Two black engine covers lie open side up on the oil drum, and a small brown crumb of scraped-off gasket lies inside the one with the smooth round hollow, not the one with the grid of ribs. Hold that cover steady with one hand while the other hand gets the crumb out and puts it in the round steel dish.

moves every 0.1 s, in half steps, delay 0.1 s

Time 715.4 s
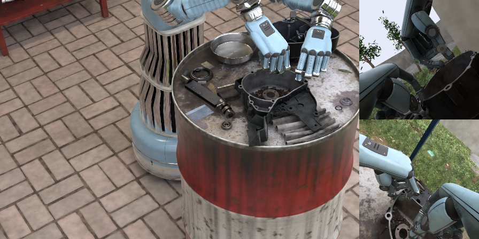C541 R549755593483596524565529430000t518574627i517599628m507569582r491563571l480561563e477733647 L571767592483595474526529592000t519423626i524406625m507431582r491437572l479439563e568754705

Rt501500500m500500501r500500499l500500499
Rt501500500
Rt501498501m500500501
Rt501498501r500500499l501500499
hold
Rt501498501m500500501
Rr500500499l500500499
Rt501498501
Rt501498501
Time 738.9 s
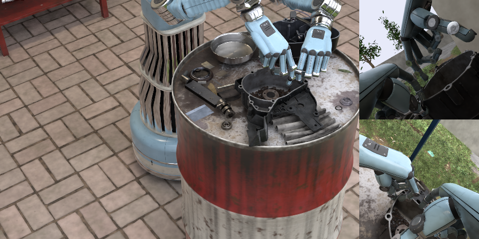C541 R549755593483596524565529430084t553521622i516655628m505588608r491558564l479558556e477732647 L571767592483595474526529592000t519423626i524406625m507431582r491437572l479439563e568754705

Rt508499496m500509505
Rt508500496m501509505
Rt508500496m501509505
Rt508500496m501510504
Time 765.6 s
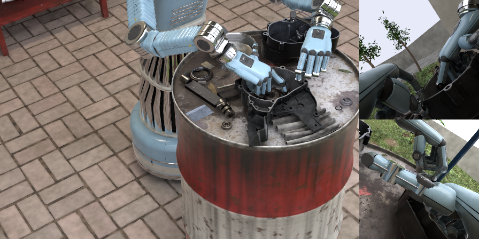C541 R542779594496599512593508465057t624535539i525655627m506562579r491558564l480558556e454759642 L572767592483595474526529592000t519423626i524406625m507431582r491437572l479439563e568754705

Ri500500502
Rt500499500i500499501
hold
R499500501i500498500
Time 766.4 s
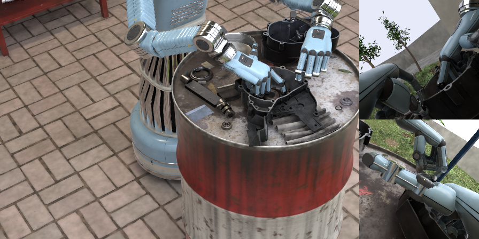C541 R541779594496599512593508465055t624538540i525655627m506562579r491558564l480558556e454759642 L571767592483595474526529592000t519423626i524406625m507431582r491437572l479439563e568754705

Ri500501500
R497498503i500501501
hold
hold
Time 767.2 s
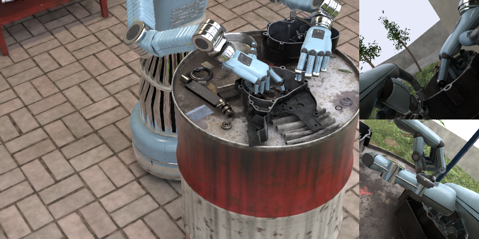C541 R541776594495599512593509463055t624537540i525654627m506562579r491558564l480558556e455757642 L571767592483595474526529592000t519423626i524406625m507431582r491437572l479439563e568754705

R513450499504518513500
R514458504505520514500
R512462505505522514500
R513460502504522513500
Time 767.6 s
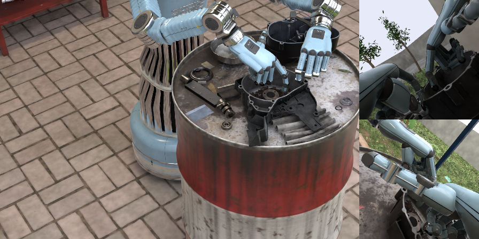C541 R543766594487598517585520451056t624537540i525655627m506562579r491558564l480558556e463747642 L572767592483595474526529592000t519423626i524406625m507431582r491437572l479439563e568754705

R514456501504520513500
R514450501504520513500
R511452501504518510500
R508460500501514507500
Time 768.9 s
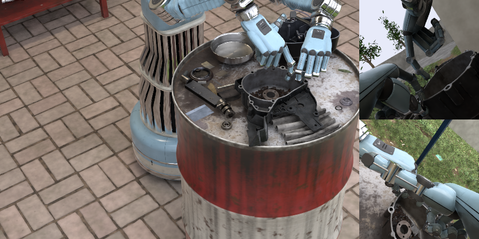C541 R546753594478594527571535438056t624536540i525655627m506562579r491558564l480558556e482726650 L571767592483595474526529592000t519423626i524406625m507431582r491437572l479439563e568754705

R501492501505498509500e573428563
R497496503e542458540
hold
hold
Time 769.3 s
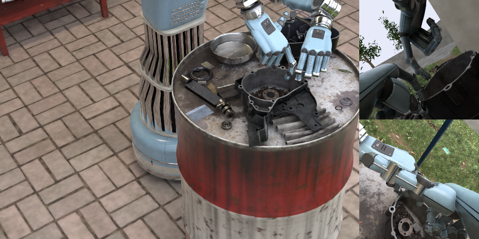C541 R546752594473591531569541441056t624536540i525655627m506562579r491558564l480558556e491716659 L571767592483595474526529592000t519423626i524406625m507431582r491437572l479439563e568754705

hold
hold
R502508496499498496500e464542463
R499518499496494493500e427572434
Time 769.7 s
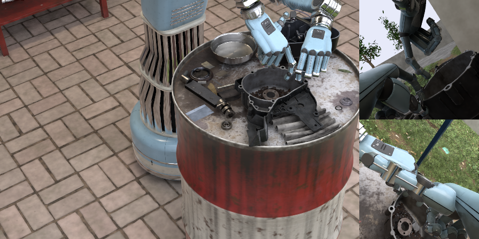C541 R547752594474592529570539441056t624536540i525655627m506562579r491558564l480558556e489720656 L572766593483595474526530592000t519423626i524406625m507431582r491437572l479439563e568754705

R490526501496492493500
R491528505495492491500
R493534501494490487500
R490542498494486484500
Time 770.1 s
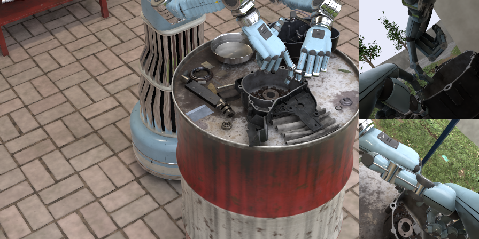C541 R546759593478595523576532444056t624536540i525655627m506562579r491558564l480558556e474734646 L572767592483595474526529592000t519423626i524406625m507431582r491437572l479439563e568754705

R492544500492486483500
R493542501491488481500
R492540500492490483500
R490536501494492484500
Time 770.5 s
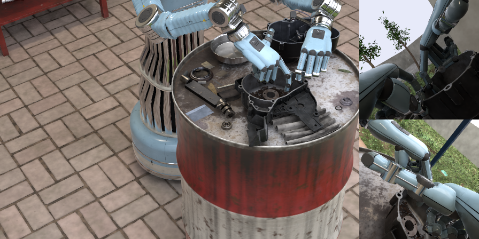C541 R544768592489598515585517450056t624536540i525655627m506562579r491558564l480558556e462747642 L571767592483595474526529592000t519423626i524406625m507431582r491437572l479439563e568754705

R493532501494492487500
R494530503495494488500
R497528503496496490500
R497526503497498494500
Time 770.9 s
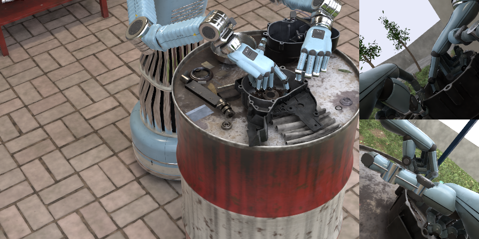C541 R544775592497599510588507453056t624536540i525655627m506562579r491558564l480558556e454756642 L571767592483595474526529592000t519423626i524406625m507431582r491437572l479439563e568754705

R497520503499500496500
R498514504499500496500
hold
hold
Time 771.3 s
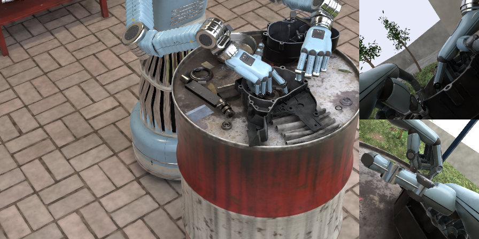C541 R543778593500600509588504453056t624536540i525655627m506562579r491558564l480558556e452759642 L571767592483595474526529592000t519423626i524406625m507431582r491437572l479439563e568754705

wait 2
R500500500
R500502500
R500504503
R500504503
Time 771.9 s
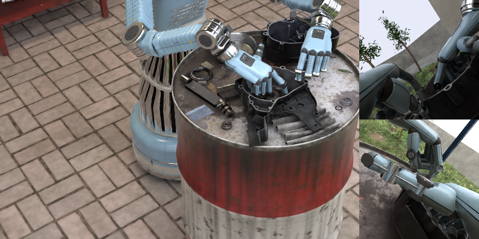C541 R543779593500600509588505453056t624536540i525655627m506562579r491558564l480558556e452760642 L571767592483595474526529592000t519423626i524406625m507431582r491437572l479439563e568754705

R500502500
R500502500
hold
hold
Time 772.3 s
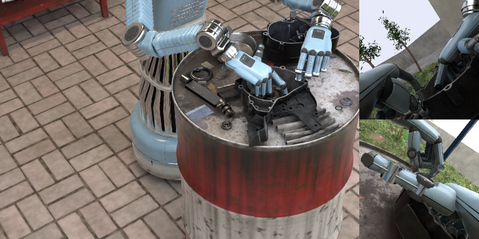C541 R543780593500600509588504453056t624536540i525655627m506562579r491558564l480558556e452760642 L571767592483595474526529592000t519423626i524406625m507431582r491437572l479439563e568754705

Ri500499500
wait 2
R497500503
R496498504500500503500
hold
R497498503501498501500i500499501
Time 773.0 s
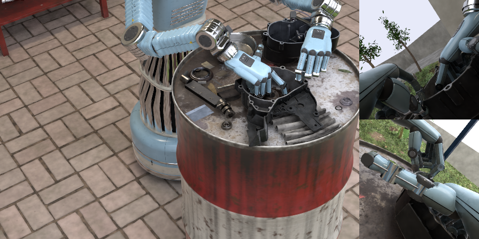C541 R543779593499600509588505453057t624536540i525655627m506562579r491558564l480558556e451760642 L571767592483595474526529592000t519423626i524406625m507431582r491437572l479439563e568754705

R494498503
R494498503501498501500
hold
R497500503501498501500i500498501
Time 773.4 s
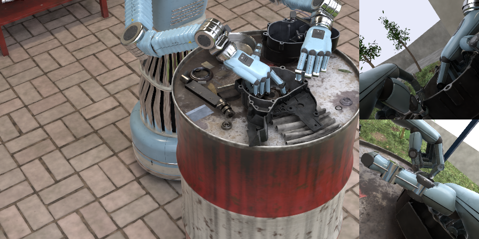C541 R542779594498599510589506455057t624536540i525656627m506562579r491558564l480558556e451759642 L571767592483595474526529592000t519423626i524406625m507431582r491437572l479439563e568754705

R494500503
R494500503501498501500i500497501
R494500503i500496501
R497498503500498500500
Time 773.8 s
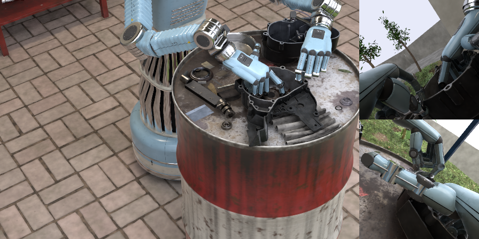C541 R541779594498599511589507456056t624536540i525654628m506562579r491558564l480558556e450759642 L571767592483595474526529592000t519423626i524406625m507431582r491437572l479439563e568754705

Ri500498500
R499500501500498503500i500499500
R499498501i500501500
hold
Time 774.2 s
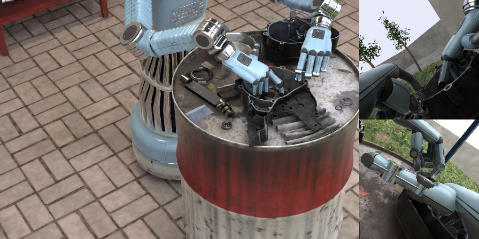C541 R541779594497599510590507457057t624536539i525656627m506562579r491558564l480558556e451759642 L571767592483595474526529592000t519423626i524406625m507431582r491437572l479439563e568754705

R500496503i500500501
R500494500i500499501
R500494500i500498502
R501490501i500497501
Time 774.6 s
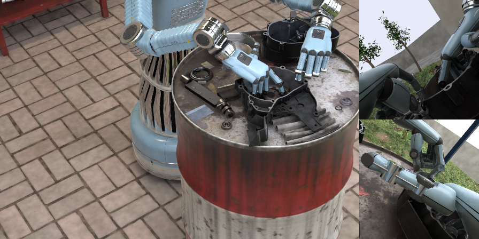C541 R541778594497599510590508457057t624536539i525656628m506562579r491558564l480558556e451759642 L571767592483595474526529592000t519423626i524406625m507431582r491437572l479439563e568754705

R507470499503506506500
R511448498506512513500i500498499
R516440499508516517500i500500498
R517442501508520517500i500502499
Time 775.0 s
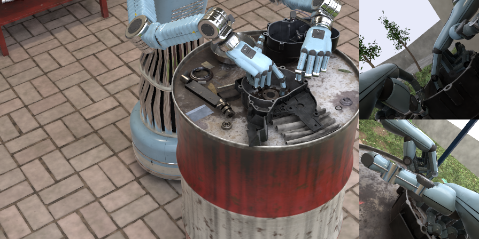C541 R542769594490598515585517451056t624536539i525653628m506562579r491558564l480558556e459750642 L571767592483595474526529592000t519423626i524406625m507431582r491437572l479439563e568754705

R517440501508520517500
R517438501506520516500
R515444502504518513500
R513456502502514509500
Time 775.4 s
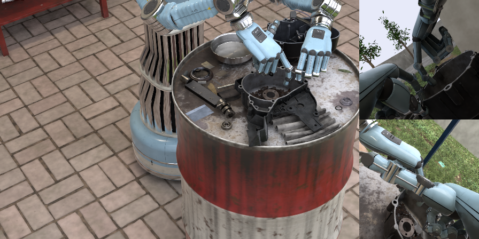C541 R546756594481596523574529440057t624536539i525655627m506562579r491558564l480558556e472735645 L571767592483595474526529592000t519423626i524406625m507431582r491437572l479439563e568754705

R508476500501508504500
R503492500
hold
hold
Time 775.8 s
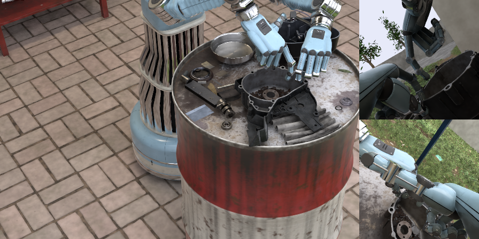C541 R546753594480595524572531437057t624535539i525655627m506562579r491558564l480558556e475731646 L571767592483595474526529592000t519423626i524406625m507431582r491437572l479439563e568754705

hold
Ri501512494
hold
Ri501512494
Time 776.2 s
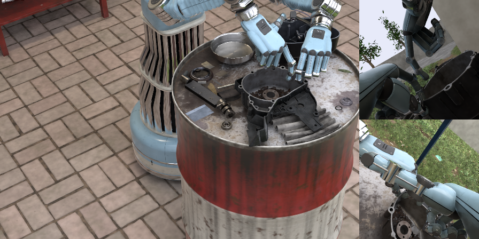C541 R546753594480595524572531437061t624535539i526664623m506562579r491558564l480558556e475732646 L571767592483595474526529592000t519423626i524406625m507431582r491437572l479439563e568754705

Ri501512493
hold
Ri500508495
Ri500506497
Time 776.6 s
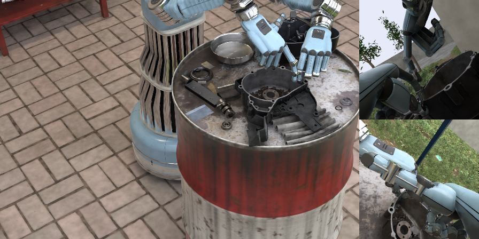C541 R546753594480595524572531437067t624535539i527676616m506562579r491558564l480558556e475732646 L571767592483595474526529592000t519423626i524406625m507431582r491437572l479439563e568754705

Ri500505497
hold
hold
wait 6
R487510501501492501500
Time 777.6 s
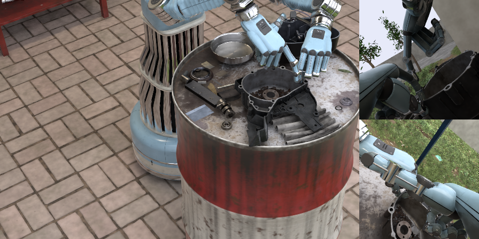C541 R546753594480595524572531437070t624535539i527681613m506562579r491558564l480558556e475732646 L571767592483595474526529592000t519423626i524406625m507431582r491437572l479439563e568754705

R473522500504484504500
R466530498507480505500
R469532498507480505500
R479538497507480505500
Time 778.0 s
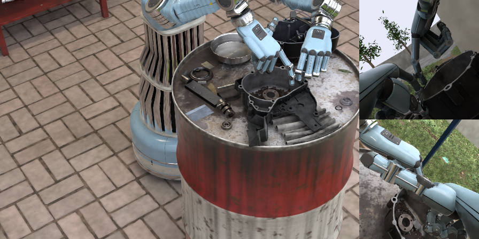C541 R541759594475594525578535447070t624535539i527681613m506562579r491558564l480558556e472735645 L571767592483595474526529592000t519423626i524406625m507431582r491437572l479439563e568754705

R488540495505482503500
R492540497506484503500
R492536497503486503500
R494532500501490501500
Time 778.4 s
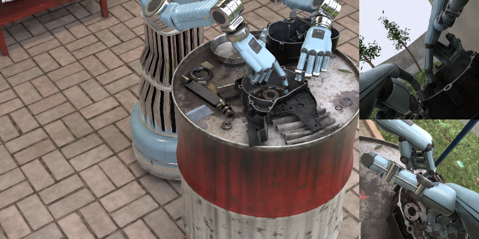C541 R538767593469592525583539460070t624535539i527681613m506562579r491558564l480558556e473737645 L571767592483595474526529592000t519423626i524406625m507431582r491437572l479439563e568754705

R496528501500494500500
R499524501500496500500
R499516501
R499508501
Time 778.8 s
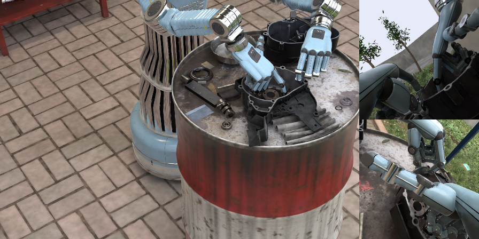C541 R537773593468592523585539464070t624535539i527681613m506562579r491558564l480558556e471741644 L571767592483595474526529592000t519423626i524406625m507431582r491437572l479439563e568754705

hold
hold
hold
R500500500
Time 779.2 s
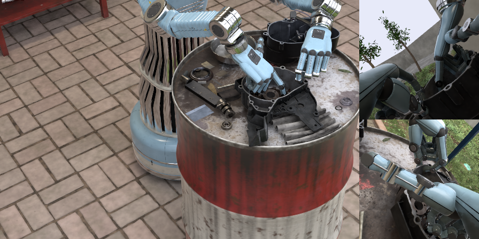C541 R537774593468592524585539464070t624535539i527681613m506562579r491558564l480558556e471741644 L571767592483595474526529592000t519423626i524406625m507431582r491437572l479439563e568754705

R500502503
R500504503
R499504501
hold
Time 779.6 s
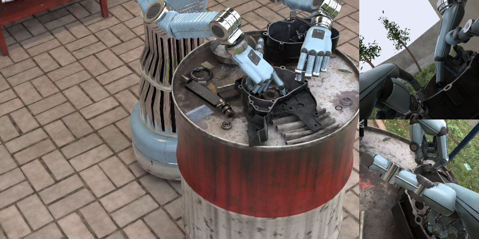C541 R537775593468592523585539464070t624535539i527681613m506562579r491558564l480558556e471742644 L571767592483595474526529592000t519423626i524406625m507431582r491437572l479439563e568754705

Ri500501500
hold
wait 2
R499500501500498500500i500499501
R497502503i500498501
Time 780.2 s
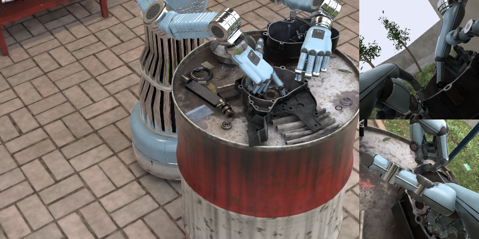C541 R537775593468592523585539464070t624535539i527682613m506562579r491558564l480558556e470742644 L571767592483595474526529592000t519423626i524406625m507431582r491437572l479439563e568754705

R497502503500498500500
R498500504501496501500i501499500
R498500504501496501500
R498502504500496500500i501500499
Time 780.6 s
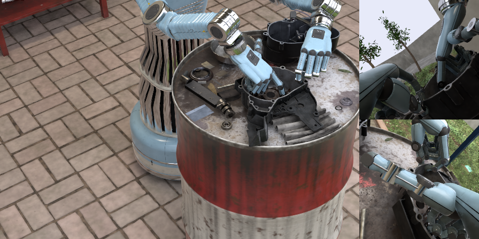C541 R536775593468592523586538466070t624535539i527681613m506562579r491558564l480558556e470742644 L571767592483595474526529592000t519423626i524406625m507431582r491437572l479439563e568754705

R497502503500496500500
R497500503501496501500i501500500
R498500504501496501500i501499502
R497500503500496500500i501497504
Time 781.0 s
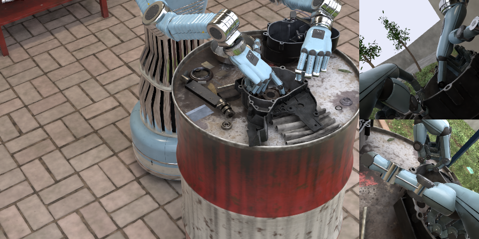C541 R536775593467592522587538468071t624535539i527682612m506562579r491558564l480558556e470743644 L572767592483595474526529592000t519423626i524406625m507431582r491437572l479439563e568754705

R496500501500496500500i501496505
R499500501501494501500i500495505
R497502503501492501500i500495505
R497502503501492501500i500495504
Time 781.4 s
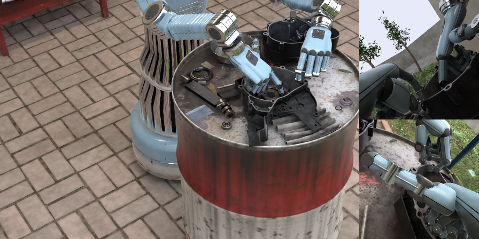C541 R535775593468592521588537471070t624535539i526682614m506562579r491558564l480558556e470742644 L572767592483595474526529592000t519423626i524406625m507431582r491437572l479439563e568754705

R497504503501494501500
R498504504501494501500i503497501
Ri503501498
Ri504503496
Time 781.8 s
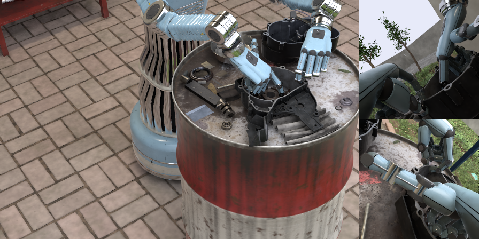C541 R535775593467592520589537475069t624535539i528680614m506562579r491558564l480558556e470742644 L571767592483595474526529592000t519423626i524406625m507431582r491437572l479439563e568754705

Ri502504495
Ri499503496
R501496501i497503498
R503496500i494501500
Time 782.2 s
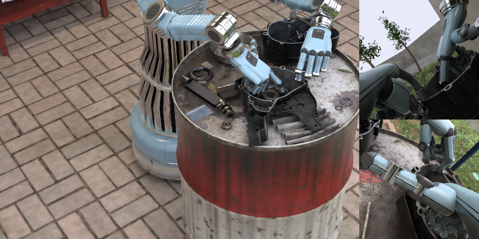C541 R535775593466592520589538475071t624535539i527682611m506562579r491558564l480558556e471742644 L571767592483595474526529592000t519423626i524406625m507431582r491437572l479439563e568754705

R503496497i494498504
R503496497i495496505
R501492499i499496505
R501488499500502500500i503499501
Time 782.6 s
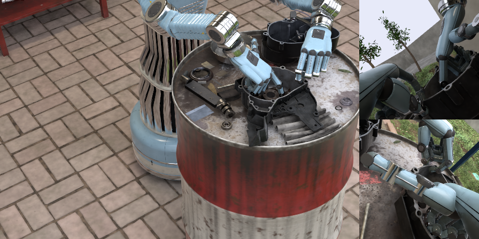C541 R535774593467592520589538475069t624535539i522679616m506562579r491558564l480558556e472740644 L572767592483595474526529592000t519423626i524406625m507431582r491437572l479439563e568754705

R504474502499510501500i506502498
R510458505499518501500i509503496
R511452506497522500500i504502497
R512456508496524498500i500501499
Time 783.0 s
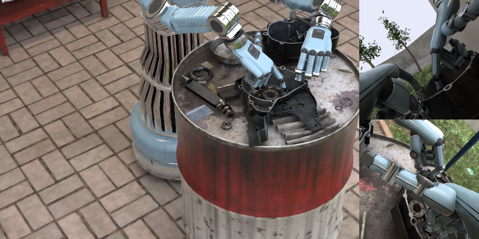C541 R538766594469592523585538462070t624535539i530681613m506562579r491558564l480558556e473737645 L572767592483595474526529592000t519423626i524406625m507431582r491437572l479439563e568754705

R514458506496526498500i497500500e489486499
R515458508496524498500
R519462507496524498500
R520466504496524498500i499500500
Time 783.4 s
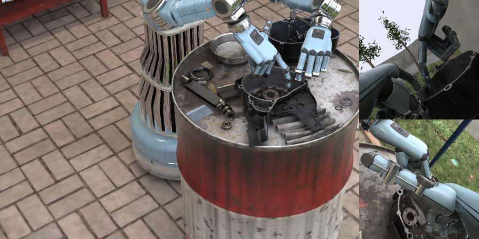C541 R541758595474593526577536447070t624535539i527681613m506562579r491558564l480558556e472734645 L571767592483595474526529592000t519423626i524406625m507431582r491437572l479439563e568754705

R518472502496520498500
R515480502496514498500
R508488500
hold
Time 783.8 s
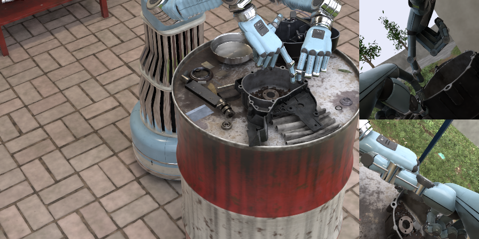C541 R544754595478594526571534438070t624535539i527681613m506562579r491558564l480558556e474731646 L572767592483595474526529592000t519423626i524406625m507431582r491437572l479439563e568754705

R499500501500502500500
hold
hold
R500498500
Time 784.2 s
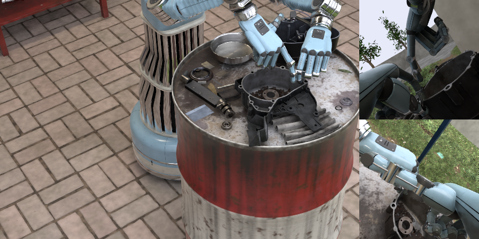C541 R544754595478594526571534438070t624535539i527681613m506562579r491558564l480558556e474731646 L571767592483595474526529592000t519423626i524406625m507431582r491437572l479439563e568754705

hold
hold
R504500499499508501500t496496517i490469514m501507503r500505508l500502507
R510498496497516503500t480493548
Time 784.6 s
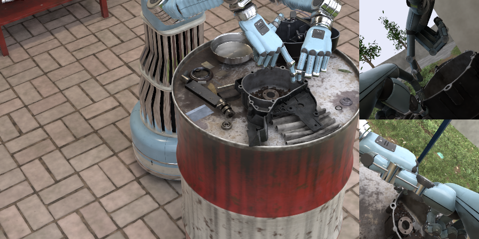C541 R545754595478594526569534436069t623534542i524676617m506563579r491559565l479558557e475731646 L571767592483595474526529592000t519423626i524406625m507431582r491437572l479439563e568754705

R516498497497522503500t454493569i492474511
R516498497496522501500t426500567i498490503l501501502
R516498497497522500500t423500544i499493501
R513498496499522501500t435502517
